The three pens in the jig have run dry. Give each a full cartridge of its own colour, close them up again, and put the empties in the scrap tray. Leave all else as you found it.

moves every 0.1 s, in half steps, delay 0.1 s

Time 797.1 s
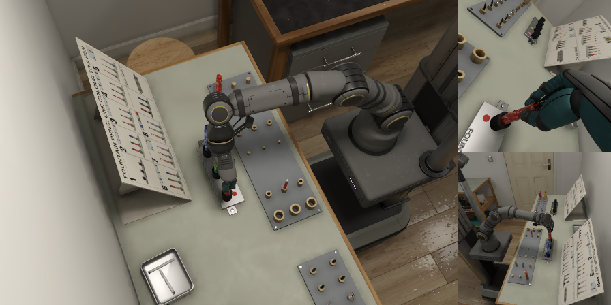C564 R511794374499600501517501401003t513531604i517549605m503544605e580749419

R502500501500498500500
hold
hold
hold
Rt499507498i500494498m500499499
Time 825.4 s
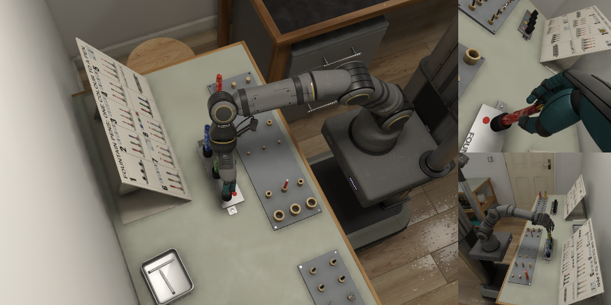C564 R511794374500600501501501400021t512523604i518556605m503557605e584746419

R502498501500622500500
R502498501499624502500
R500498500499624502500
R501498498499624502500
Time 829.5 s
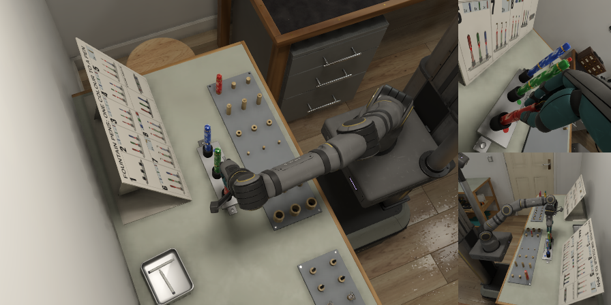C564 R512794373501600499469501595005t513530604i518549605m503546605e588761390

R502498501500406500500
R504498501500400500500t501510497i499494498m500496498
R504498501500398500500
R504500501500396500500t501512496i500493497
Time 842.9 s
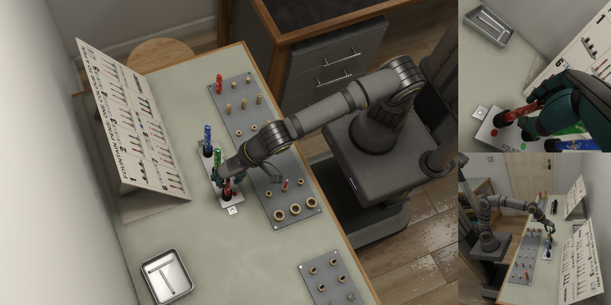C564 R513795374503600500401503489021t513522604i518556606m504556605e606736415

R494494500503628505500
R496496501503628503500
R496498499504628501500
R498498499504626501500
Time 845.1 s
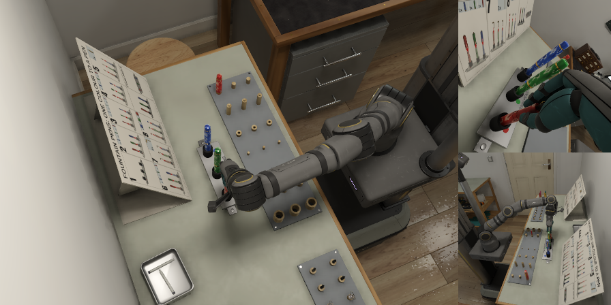C564 R512794373501600500475501597007t513528605i518548606m504548606e585764390

Rt500501499i499497499m500499499
Rt500507498i499493498m500499499
Rt501511497i499490497m500498498
hold
Rm500497498
Rt500509497
hold
Rt500510497
hold
Ri499490497
R499498502500492500500t501511496i499490496
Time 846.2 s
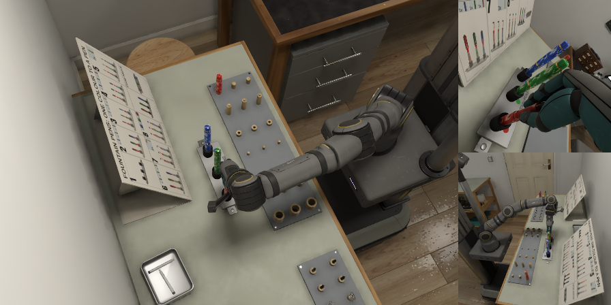C564 R512794373501600500475501597005t513529604i518547606m503546605e585764390

R499498502500478500500
R499498502500454500500t501512496i499490496m500497499
R502498501498430499500t501513496i500489496m500496499
R502498501498412499500
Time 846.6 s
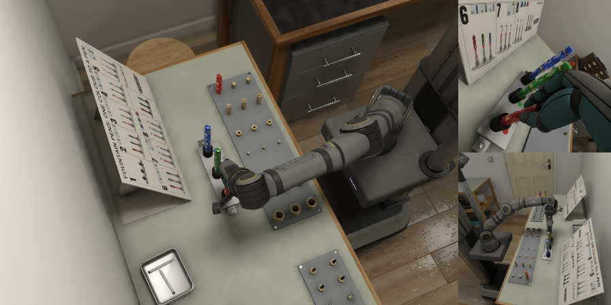C564 R511794373501600500462501592005t513529604i517547606m503546605e589761390

R502500501500402500500i499489496
R502500501500398500500i498491496m501496498
R504500501499396502500
R503498503499396502500
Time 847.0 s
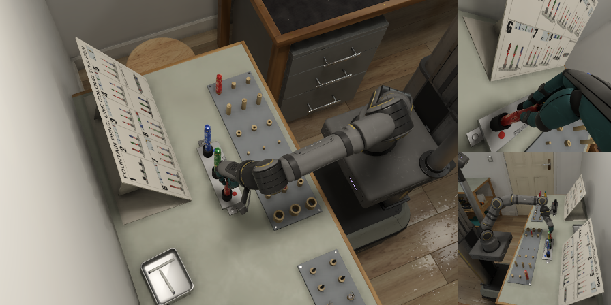C564 R512794373502600500421501561004t513530604i518546606m503546605e602748395

R503498503499396502500
R501498502500396500500
R501500504500398500500
R501500504498398499500
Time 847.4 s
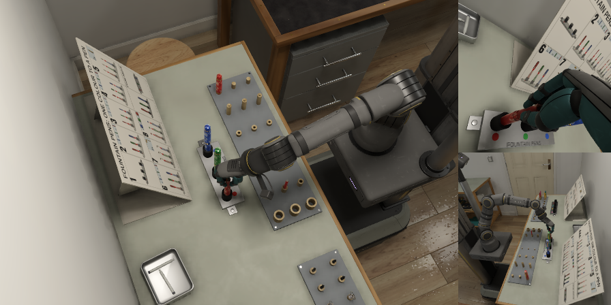C564 R512794374502600501400501510004t513530604i518546606m503547605e607738408

R499500504498398499500
R499498504498398499500
R501498504499398502500
R501498504498396501500
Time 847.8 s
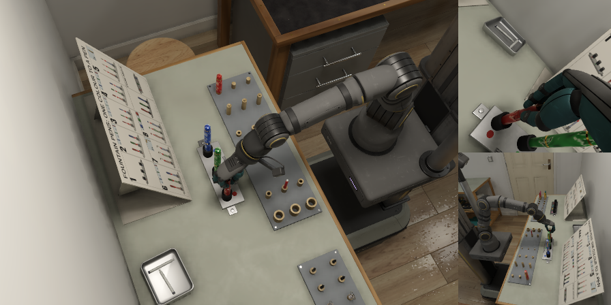C564 R512794374502600502410502456004t513530604i518546606m503547605e605736417

R500498506498396501500
R498498506496396501500
R499500504496396499500
R497500503496404499500t500511496i499490496m501493497
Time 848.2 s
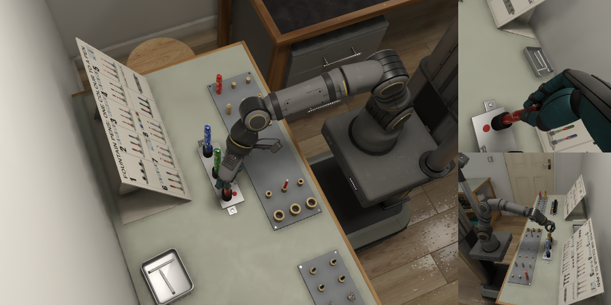C564 R512794374500600502447502415004t513531604i518546606m503548606e599737420

R497500503498418499500
R497498503498442499500
R499496502498466499500
R499494502
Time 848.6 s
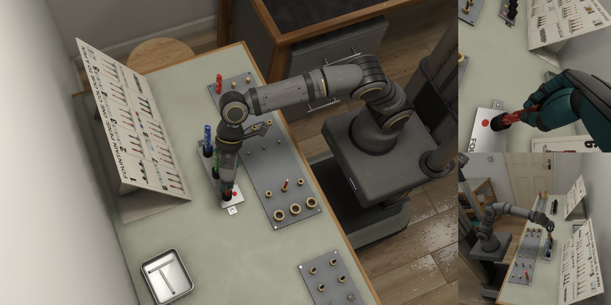C564 R512794374499600501486501401004t513530604i518546605m504547606e588742420

hold
hold
hold
hold
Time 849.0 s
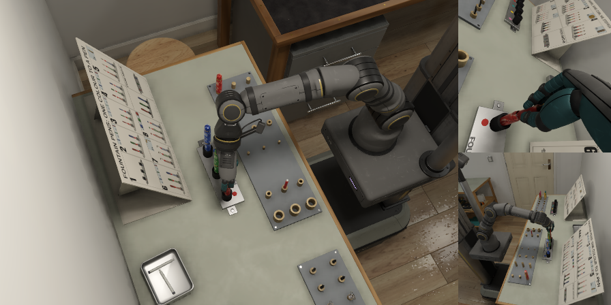C564 R512793374499600501490501400004t513530604i518545605m504547606e587743420

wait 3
R498500499
hold
hold
Ri499492497
hold
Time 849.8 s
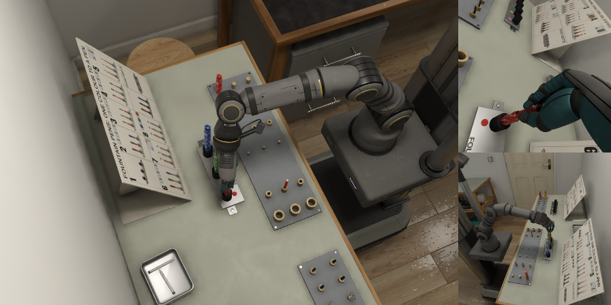C564 R512794374499600501490501400004t513530604i518545605m504547606e586744420

hold
R500496500
R500490500
R500484500
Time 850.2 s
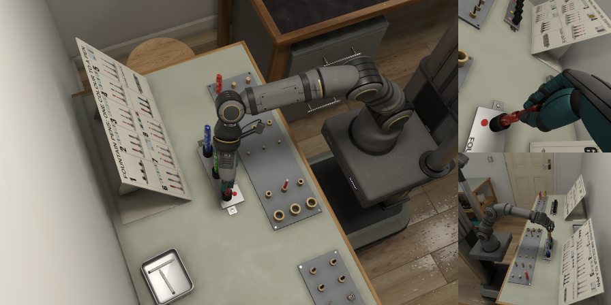C564 R512793374499600501490501400004t513530604i517545605m504547606e586744420

R502478501
R499472502500506500500
R501468504500514500500
R506468508500526500500
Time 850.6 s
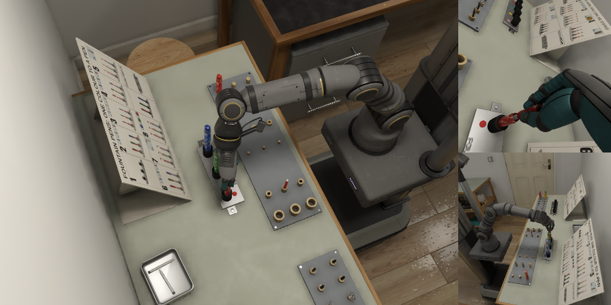C564 R512791374499600501490501401004t513530604i517545605m504547606e587743420

R514470515500536500500
R523478522500542500500
R529488528500546500500
R536496532500546500500
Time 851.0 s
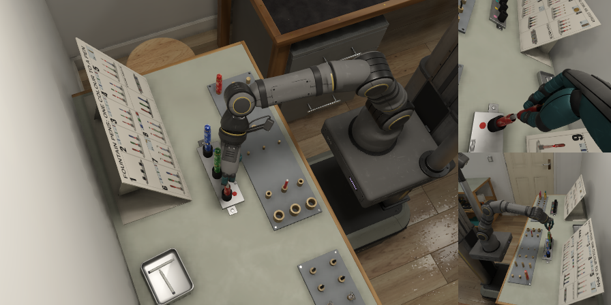C564 R513786376500600501474501404004t513530604i517545605m504547606e593739421

R537502536500548500500
R535510542500546500500
R529518549500546500500
R523524555500546500500
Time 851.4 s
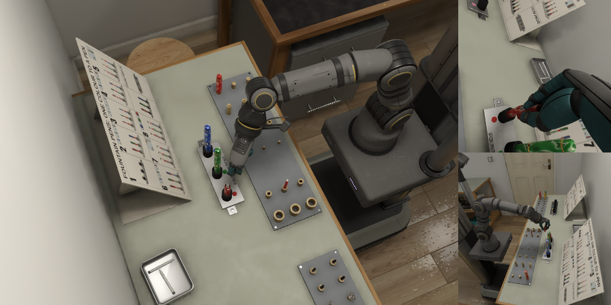C564 R519786381500600501450501414004t513530604i517545605m504547606e605734426

R518530558500546500500
R513530559500544500500
R514532557500544500500
R513532559502544501500
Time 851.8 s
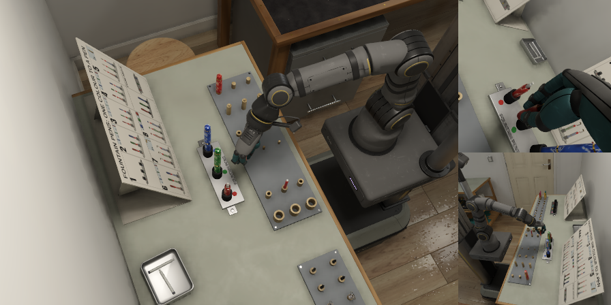C564 R523790390500600501430500429004t513530604i517545605m504547606e613732430

R513534559502544499500
R513536559502542499500
R511542554500538500500
R509552545500530500500i500493497m500493496
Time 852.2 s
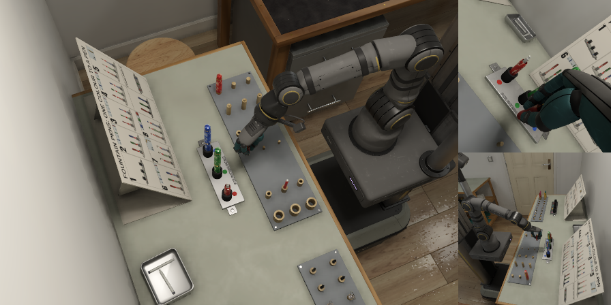C564 R525796399500600501415501447004t513530604i517545605m504547606e619731434

R507558533500522500500
R506556523500514500500
R504550516
R501538509i499495498
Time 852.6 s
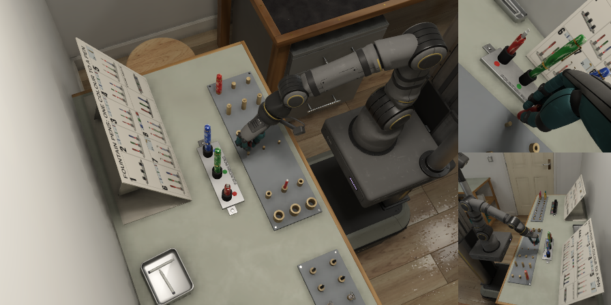C564 R527804405500600501408501460003t513530604i518545605m503547605e621731435

R500526506
R499514502
hold
hold
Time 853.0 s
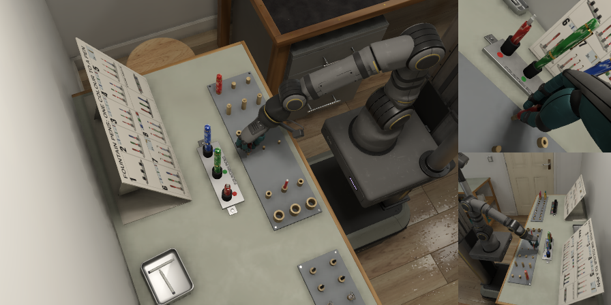C564 R527809406500600501408501461004t513530604i518545605m503547605e620731434

hold
R498502499502502501500
R496506499504502501500
R496510499
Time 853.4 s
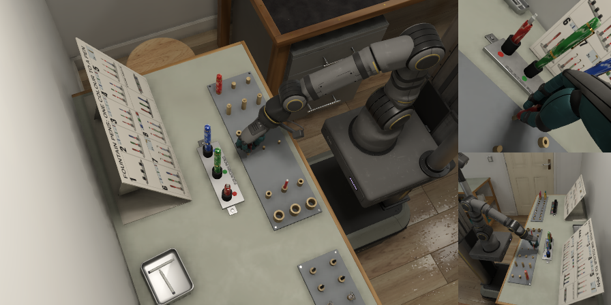C564 R527810406500600501408501462004t513530604i518545605m503547605e620731434

R494512498
R496510499
hold
hold
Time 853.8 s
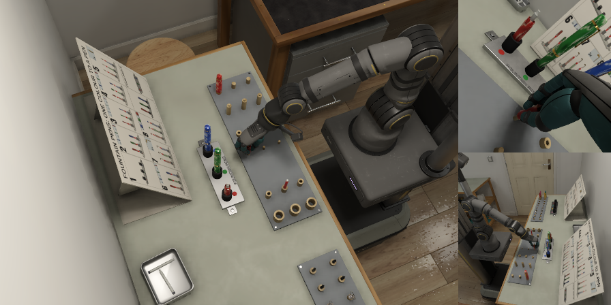C564 R526811406500600503407501462004t513530604i518545605m503547605e618731434

hold
R498500501
hold
hold
hold
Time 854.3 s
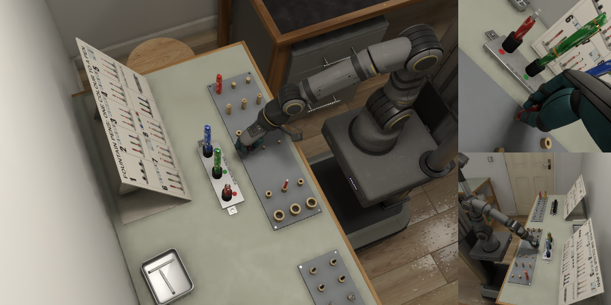C564 R526811406500600503407501462003t513530604i518545605m503547605e618731433

R500500500
R502500501
R502502501
R502504501
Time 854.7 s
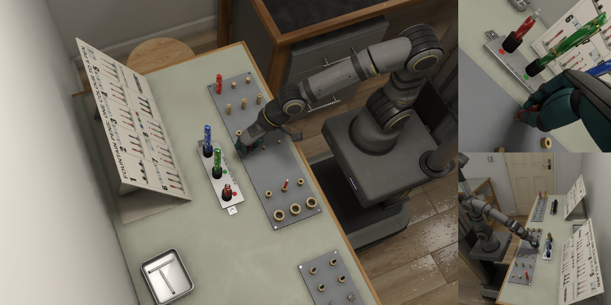C564 R526811406500600503407501462004t513530604i518545605m503547605e618731434

R502506501
R500508500
R499508502
R499508502
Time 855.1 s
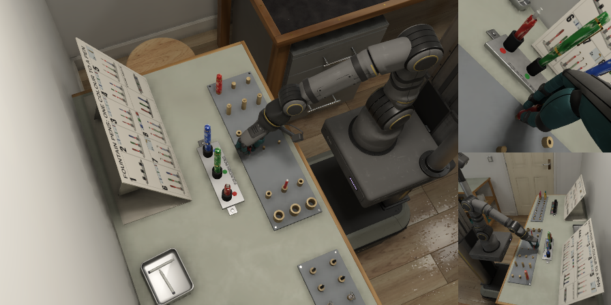C564 R527812406500600503407501462004t513530604i518545605m503547605e618731434

R500506500
R500506500
R498506499
R498506499
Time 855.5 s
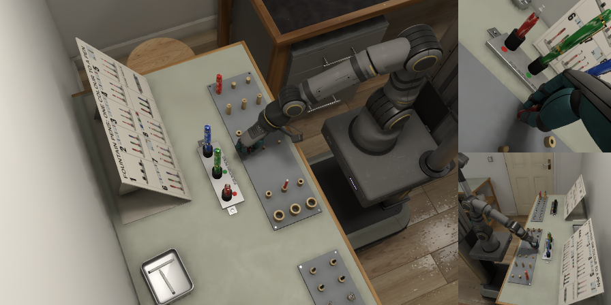C564 R527813406500600502407501462004t513530604i518545605m503547605e618731433

R498506499
R498506501
R499506502
R499506502
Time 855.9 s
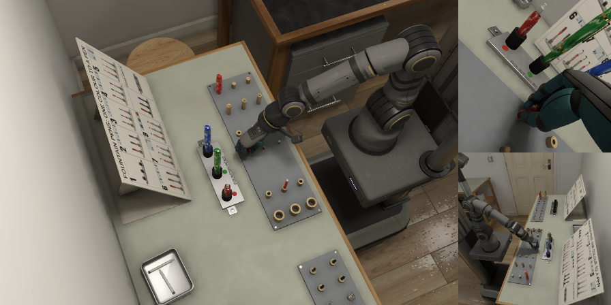C564 R527814406500600503407501462003t513530604i518545605m503547605e617731433

hold
R498500499
hold
hold
hold
